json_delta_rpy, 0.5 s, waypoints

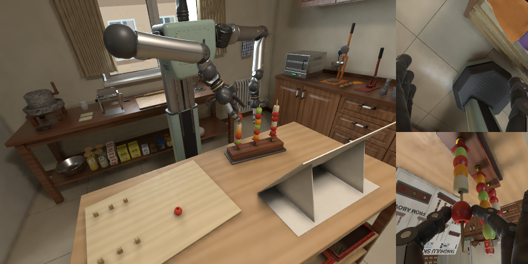R 480 -19 1073, 41 36 -84, -66 75 0, 23, tips 0 -22 145, 23 88 140, 0 19 147, -23 87 140. L 207 441 810, 17 2 -99, 49 -87 7, 126, tips 0 76 145, 23 -74 147, 0 -74 147, -23 -74 147. Base. Camera 1011 -546 1431, -75 44 -50, 55 83 -9

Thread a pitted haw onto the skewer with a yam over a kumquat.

{"right": {"position": {"x": 0.1, "y": 0.4, "z": -19.4}, "rotation": {"roll": 0.2, "pitch": -0.1, "yaw": 0.0}, "grip": 0.21, "thumb": {"thumb_x": 0.0, "thumb_y": -1.0, "thumb_z": 0.0}, "index": {"index_x": 0.0, "index_y": 1.0, "index_z": -0.5}, "middle": {"middle_x": 0.0, "middle_y": 1.1, "middle_z": 0.1}, "ring": {"ring_x": 0.0, "ring_y": -0.3, "ring_z": 0.2}}, "left": {"position": {"x": -0.3, "y": 0.1, "z": 0.1}, "rotation": {"roll": 0.1, "pitch": 0.0, "yaw": 0.0}}, "base": {"forward": 0.0, "left": -0.1, "turn_left": 0.0}}
